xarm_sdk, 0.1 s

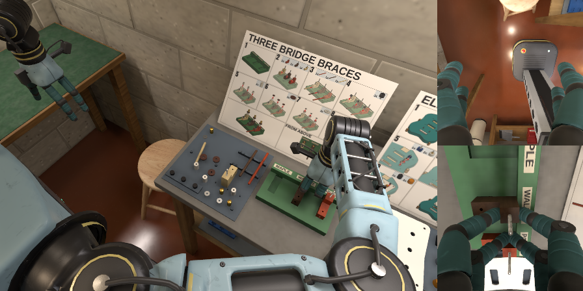R 517 -395 915, 0 0 -100, 100 -1 0, 15, tips 19 -16 130, 19 15 131, -19 3 131, -19 -6 130. L 318 250 1047, 0 0 -100, 0 -100 0, 112, tips 19 66 131, 19 -66 131, -19 -66 131, -19 66 131. Base. Camera 93 -344 1553, 51 29 -81, 52 -86 2
right.set_servo_cartesian([516.9, -395.1, 915.0, -179.9, 0.0, 89.3])
right.set_gripper_position(115)
right.move_thumb(18.5, -16.2, 129.8)
right.move_index(18.6, 15.1, 130.9)
right.move_middle(-18.6, 3.4, 130.6)
right.move_ring(-18.6, -6.1, 130.3)
left.set_servo_cartesian([318.4, 249.6, 1047.1, 180.0, 0.1, 0.0])
left.set_gripper_position(850)
left.move_thumb(18.6, 66.1, 131.0)
left.move_index(18.6, -66.1, 131.0)
left.move_middle(-18.6, -66.1, 131.0)
left.move_ring(-18.6, 66.1, 131.0)
base.move(0.0, 0.0, 0.0)

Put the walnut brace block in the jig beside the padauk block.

right.set_servo_cartesian([516.7, -395.3, 908.3, -179.9, 0.0, 89.3])
right.set_gripper_position(2)
right.move_thumb(18.5, 5.8, 119.7)
right.move_index(18.6, -20.9, 107.9)
right.move_middle(-18.6, -29.6, 104.9)
right.move_ring(-18.6, 26.1, 105.9)
left.set_servo_cartesian([318.2, 249.6, 1047.2, 180.0, 0.1, 0.0])
base.move(0.0, -0.1, 0.0)
